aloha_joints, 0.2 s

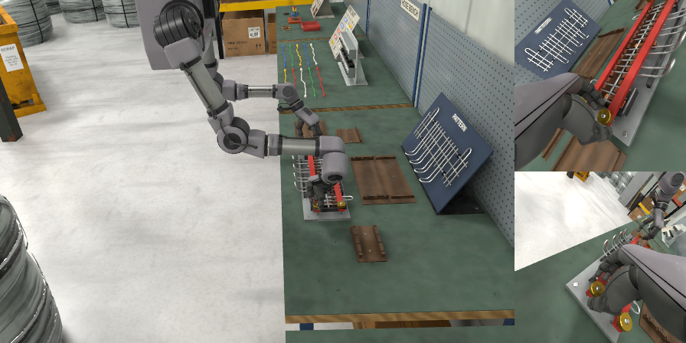R joints 17 4 68 38 -98 -109, 423 -213 64, 0 0 -100, -33 95 -1, 42, tips 15 19 125, 23 76 126, 5 76 125, -11 40 61, -27 38 56. L joints -7 6 94 28 -57 -38, 417 252 66, -1 0 -100, -86 52 0, 42, tips 14 -18 124, 23 -75 125, 5 -75 125, -11 -41 61, -27 -38 56. Torso joints 709. Base. Camera 341 -1437 955, -8 85 -52, 100 5 -7
[-0.117, 0.108, 1.645, 0.485, -0.992, -0.656, 0.43, 0.014, -0.018, 0.124, 0.023, -0.075, 0.125, 0.005, -0.075, 0.125, -0.011, -0.041, 0.061, -0.027, -0.038, 0.056, 0.299, 0.064, 1.186, 0.663, -1.711, -1.910, 0.44, 0.015, 0.019, 0.125, 0.023, 0.076, 0.126, 0.005, 0.076, 0.125, -0.011, 0.040, 0.061, -0.027, 0.038, 0.056, 0.709, 0.000, 0.000, 0.000]

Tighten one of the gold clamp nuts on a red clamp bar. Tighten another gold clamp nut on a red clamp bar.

[-0.165, 0.006, 1.653, 0.163, -0.859, -0.268, 0.38, 0.015, -0.021, 0.124, 0.023, -0.073, 0.125, 0.005, -0.072, 0.125, -0.012, -0.040, 0.065, -0.027, -0.037, 0.059, 0.409, 0.008, 1.006, 0.502, -1.822, -2.221, 0.39, 0.015, 0.020, 0.125, 0.023, 0.073, 0.126, 0.005, 0.073, 0.126, -0.012, 0.040, 0.065, -0.027, 0.038, 0.059, 0.709, 0.000, 0.000, 0.000]
